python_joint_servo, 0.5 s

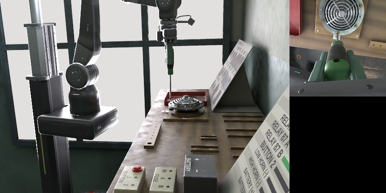R joints 0 20 82 0 78 -26, 502 -63 221, 0 0 -100, 45 -89 0, 31. Torso joints 424. Base. Camera 893 -1253 378, -38 90 -23, 92 38 -4
arm.servo_j([-0.005, 0.343, 1.428, -0.002, 1.369, -0.458])
arm.gripper.move(0.031)
torso.move(0.424)
base.move(0.000, 0.000, 0.000)

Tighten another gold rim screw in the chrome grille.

arm.servo_j([-0.010, 0.345, 1.367, -0.002, 1.428, -0.759])
arm.gripper.move(0.021)
